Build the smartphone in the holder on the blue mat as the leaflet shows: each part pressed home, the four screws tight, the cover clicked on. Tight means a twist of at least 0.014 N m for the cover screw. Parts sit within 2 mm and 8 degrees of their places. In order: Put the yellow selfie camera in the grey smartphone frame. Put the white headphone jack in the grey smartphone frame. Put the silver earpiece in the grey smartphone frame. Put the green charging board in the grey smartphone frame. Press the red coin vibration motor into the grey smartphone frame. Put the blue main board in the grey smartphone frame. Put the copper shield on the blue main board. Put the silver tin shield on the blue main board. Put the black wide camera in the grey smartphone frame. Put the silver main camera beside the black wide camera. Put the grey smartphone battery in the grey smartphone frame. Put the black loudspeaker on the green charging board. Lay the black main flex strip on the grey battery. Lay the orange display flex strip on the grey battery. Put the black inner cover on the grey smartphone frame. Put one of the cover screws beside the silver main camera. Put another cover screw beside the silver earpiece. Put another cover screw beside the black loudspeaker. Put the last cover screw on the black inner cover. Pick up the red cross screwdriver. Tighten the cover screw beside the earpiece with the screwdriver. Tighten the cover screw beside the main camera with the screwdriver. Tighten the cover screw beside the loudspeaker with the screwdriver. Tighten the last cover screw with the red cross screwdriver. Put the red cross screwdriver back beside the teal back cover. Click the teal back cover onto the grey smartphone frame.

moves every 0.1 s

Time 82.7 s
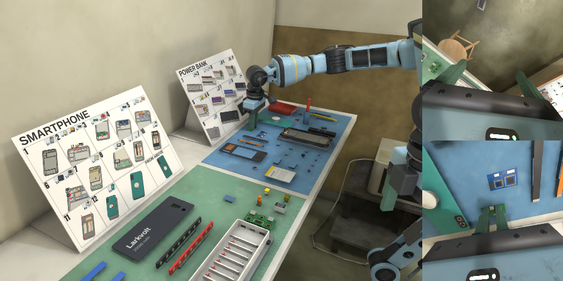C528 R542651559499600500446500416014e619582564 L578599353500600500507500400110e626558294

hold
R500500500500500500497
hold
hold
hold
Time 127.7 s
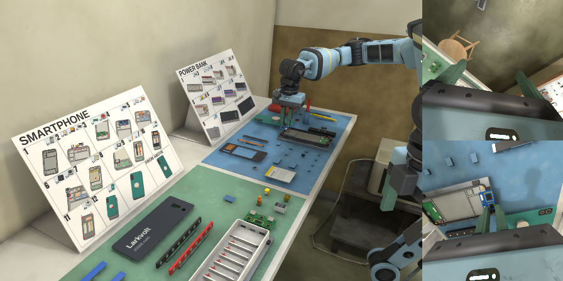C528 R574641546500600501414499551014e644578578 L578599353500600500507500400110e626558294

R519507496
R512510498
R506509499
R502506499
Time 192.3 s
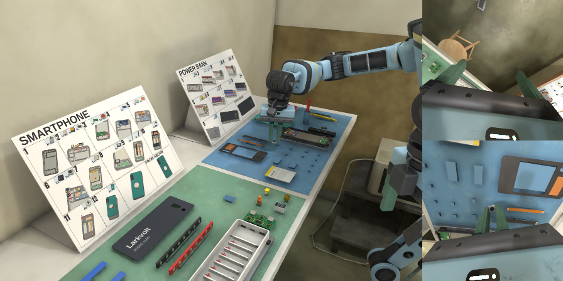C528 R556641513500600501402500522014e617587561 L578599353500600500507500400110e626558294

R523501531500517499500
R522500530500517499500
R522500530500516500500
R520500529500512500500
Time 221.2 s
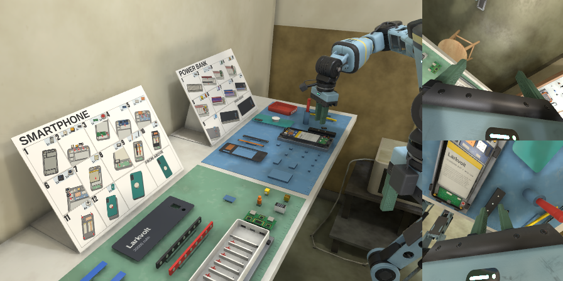C528 R607639550500600500476500597025e673563583 L578599353500600500507500400110e626558294

R512500513500516500500
R512500514500516500500
R512501515500516500500
R512504514500516500500
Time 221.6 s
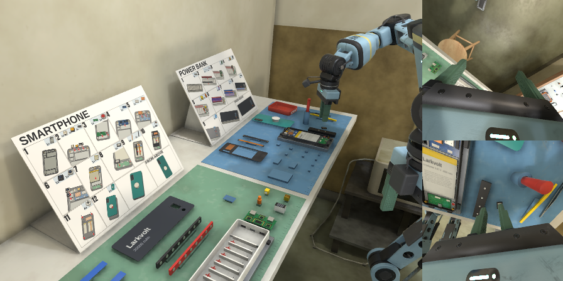C528 R612639556500600500500500600025e679557582 L578599353500600500507500400110e626558294

R510507512500514500500
R506511507500509500500
R503513503
R501512500
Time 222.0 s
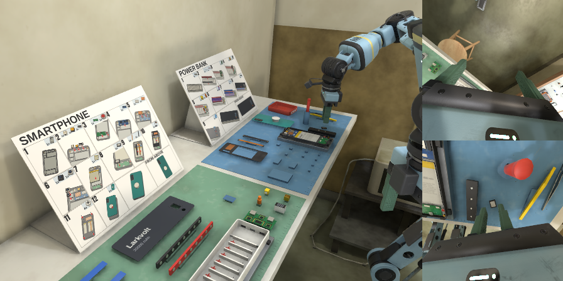C528 R615643559500600500515500599025e681555582 L578599353500600500507500400110e626558294

R500509500
R500506500
R500504500
hold
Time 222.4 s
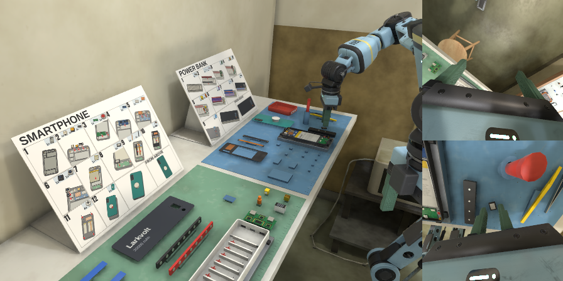C528 R615646559500600500514500599025e680557582 L578599353500600500507500400110e626558294

hold
hold
R500501500
R500502500
R500503500
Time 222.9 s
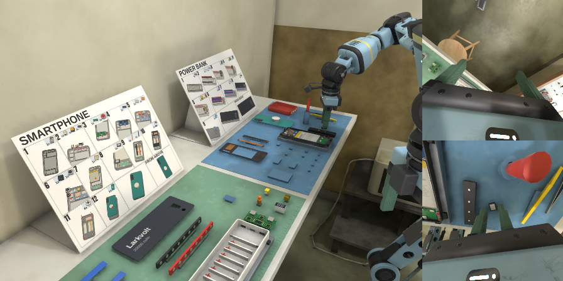C528 R615647559500600500514500599025e680557582 L578599353500600500507500400110e626558294

R500504500
R500506500
R501507500
R500506500
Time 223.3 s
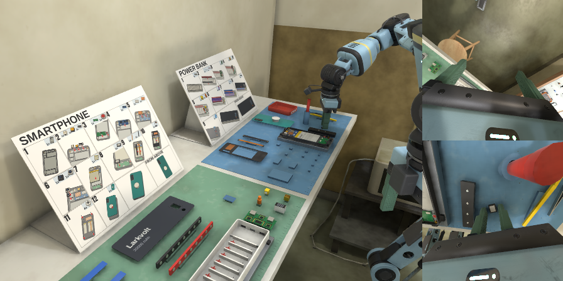C528 R615650559500600500514500599025e679558582 L578599353500600500507500400110e626558294

R500505500
R500503500
R500502500
hold
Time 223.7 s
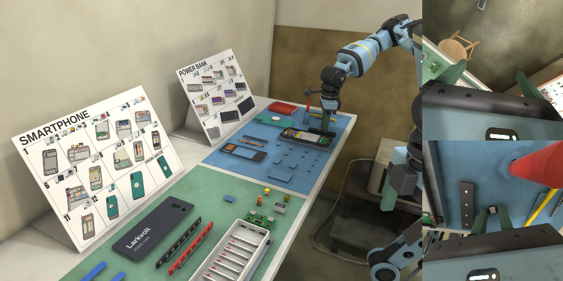C528 R615651559500600500514500599025e679559582 L578599353500600500507500400110e626558294

hold
hold
R500500500500500500497
hold
R500500500500500500497
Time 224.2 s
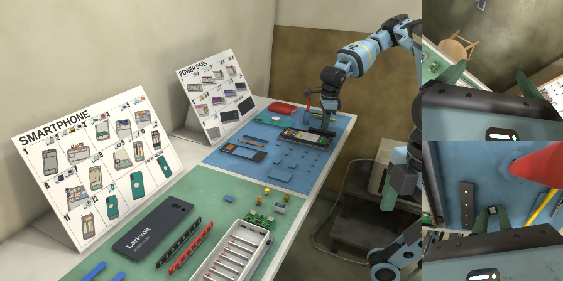C528 R615651559500600500514500599019e679559582 L578599353500600500507500400110e626558294

hold
R500500500500500500497
hold
R500500500500500500497
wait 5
R499499500
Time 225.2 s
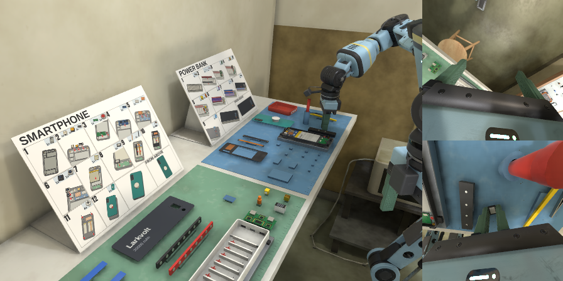C528 R615651559500600500514500599016e679559582 L578599353500600500507500400110e626558294

R499497500
R500495500
R501493501
R501489501
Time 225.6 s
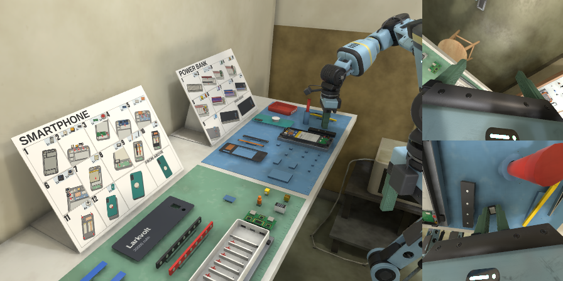C528 R615649559500600500514500599016e679558582 L578599353500600500507500400110e626558294

R500486500
R499484498
R499484496500499499500
R498486491500495499500
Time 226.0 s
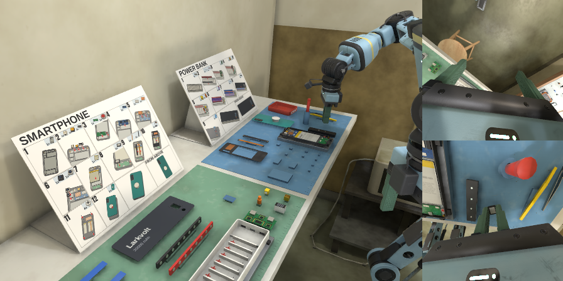C528 R615642558501600500514500599016e681555582 L578599353500600500507500400110e626558294

R496490487500491500500
R494494485499488500500
R493498484499485500500
R494500483500484500500
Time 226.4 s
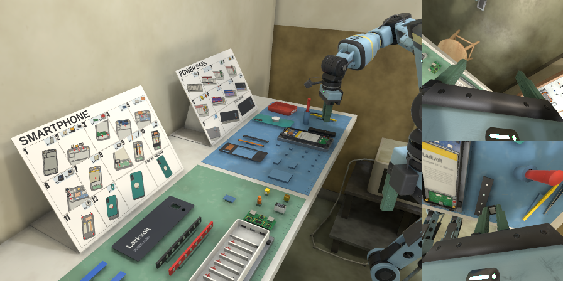C528 R613639552501600499496501600016e678558582 L578599353500600500507500400110e626558294

R495500482500484500500
R495500482500483500500
R495499482500483500500
R495499482500484500500
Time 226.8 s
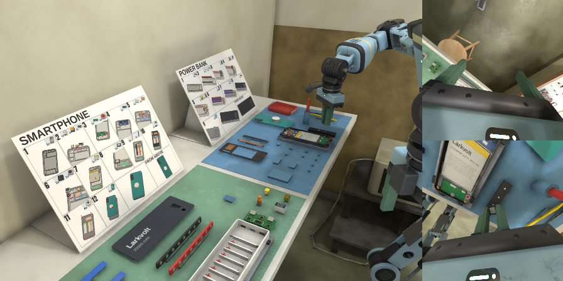C528 R610639544501600500471500596016e674563583 L578599353500600500507500400110e626558294

R494500482500484500500
R494500482500484500500
R494500483500484500500
R494500483500484500500
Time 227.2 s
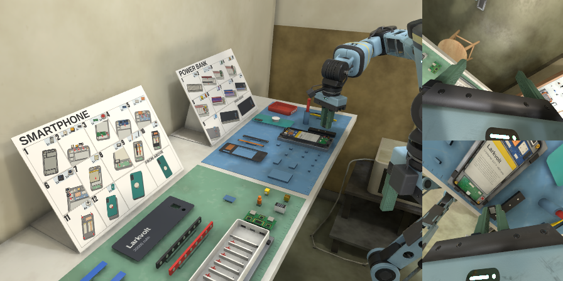C528 R608639537501600500449500586016e668569582 L578599353500600500507500400110e626558294

R494500483500484500500e484510498
R494499483500484500500
R494499483500483500500
R494501482499483500500
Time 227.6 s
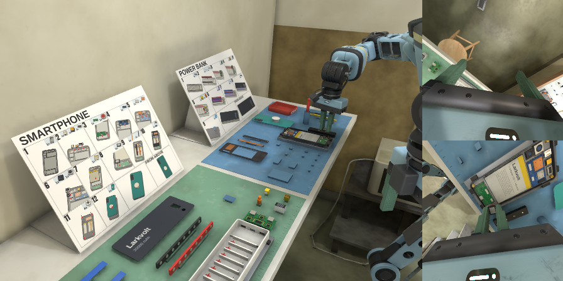C528 R605639529501600500429500570016e661574581 L578599353500600500507500400110e626558294

R493500482499484500500
R494501483500486500500
R495503485500488500500
R496507487500493500500
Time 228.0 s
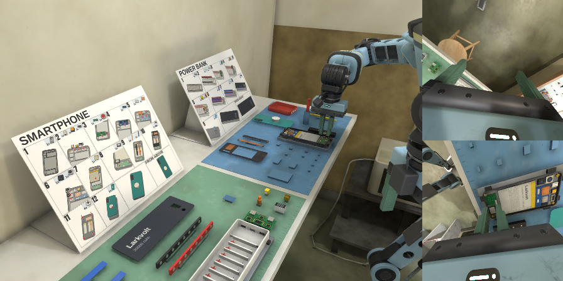C528 R603639522501600500415501553016e654580579 L578599353500600500507500400110e626558294

R497510491
R499510495
R500509499
R500506500
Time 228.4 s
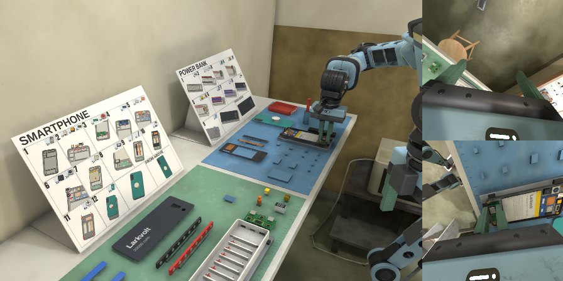C528 R602644519501600500414501552016e651583578 L578599353500600500507500400110e626558294

R500503500
R500501500
hold
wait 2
R500501500
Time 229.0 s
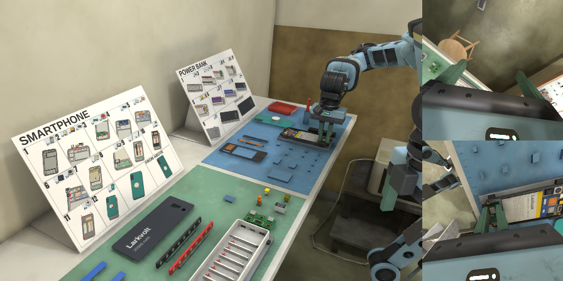C528 R602644519501600500414501552016e651583578 L578599353500600500507500400110e626558294

R501501500
R501501500
hold
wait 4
R500500499
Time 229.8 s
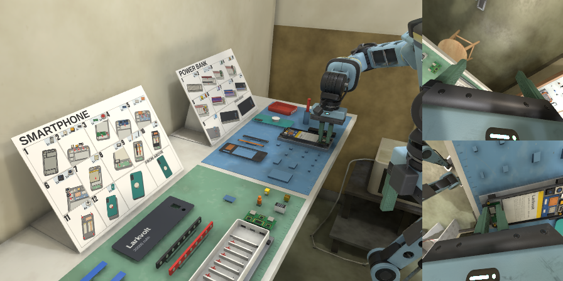C528 R602645519501600500414501552016e652583578 L578599353500600500507500400110e626558294

hold
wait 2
R499500500
hold
hold
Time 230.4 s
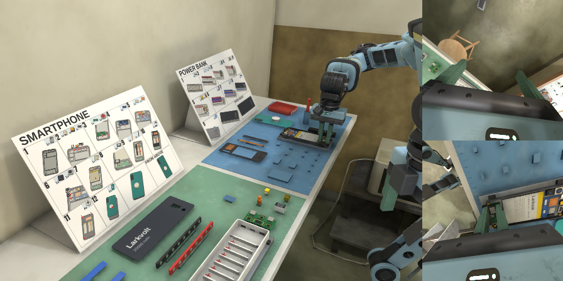C528 R602645519501600500414501552016e651584578 L578599353500600500507500400110e626558294

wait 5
R500500501
hold
hold
hold
R500500500500500500503
hold
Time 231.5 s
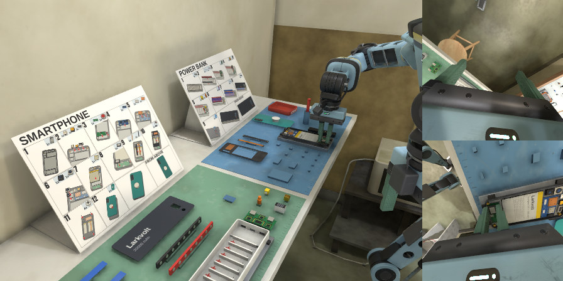C528 R602645519501600500414501552019e651583578 L578599353500600500507500400110e626558294

hold
hold
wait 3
R501499500500500500496
hold
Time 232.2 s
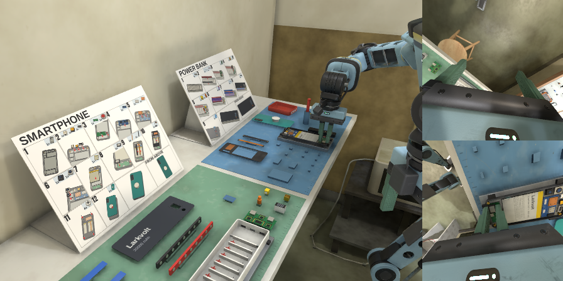C528 R602645519501600500414501552015e652583578 L578599353500600500507500400110e626558294

R500499500500500500496
hold
R500500500500500500497
hold
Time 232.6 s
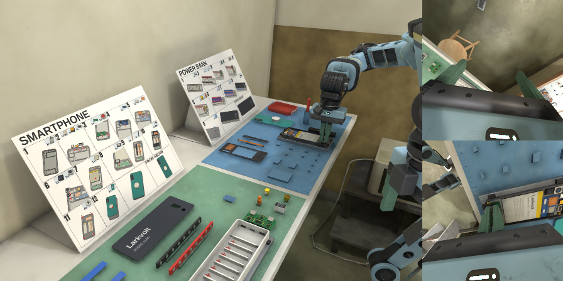C528 R602645519501600500414501552005e652583578 L578599353500600500507500400110e626558294

R500500501500500500497
hold
R500500500
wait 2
R500502500
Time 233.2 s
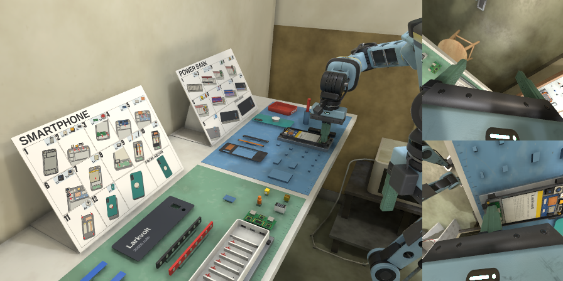C528 R602645520501600500414501552000e652583578 L578599353500600500507500400110e626558294

R500503500
hold
R500502499
R500502499
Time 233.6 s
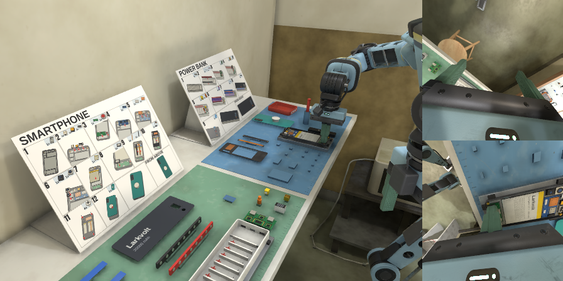C528 R602646519501600500414501552000e652583578 L578599353500600500507500400110e626558294

R500503500
R500503500
R500504500
R500505500
R500506501
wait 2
R499505501
R499503501
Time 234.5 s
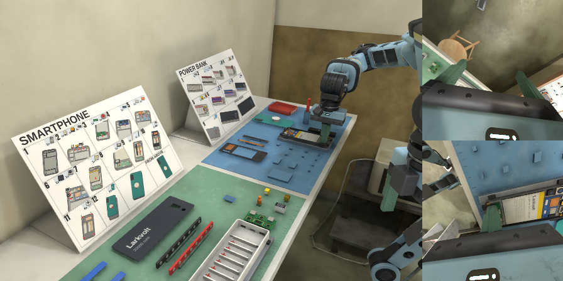C528 R602646519501600500414501552000e652584578 L578599353500600500507500400110e626558294

R499502501
R499501501
R499500501
hold
hold
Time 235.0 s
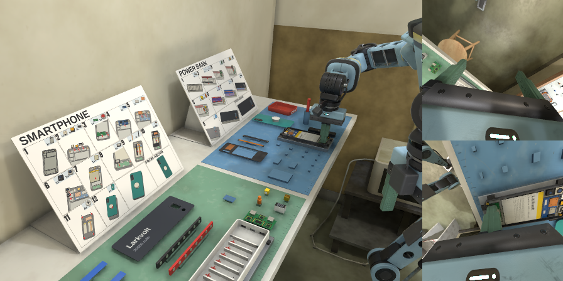C528 R602646520501600500414501552000e652584578 L578599353500600500507500400110e626558294

hold
R500498500
R499495500500500500540
R498490500500500500540
R495486501500500500540
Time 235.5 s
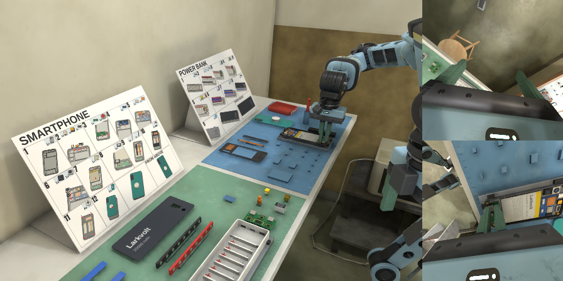C528 R601643520501600500414501552016e651583578 L578599353500600500507500400110e626558294

R486488503500500500540
R477493505500499500540
R470498508500499500540e483501496
R465500510500500500540
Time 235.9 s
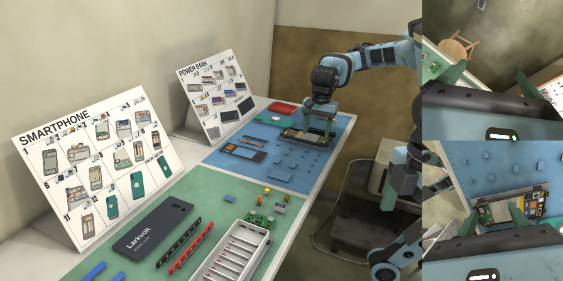C528 R592640522501600500414501551074e646583577 L578599353500600500507500400110e626558294

R464501510500500500536
R463501510
R463501508
R462500507
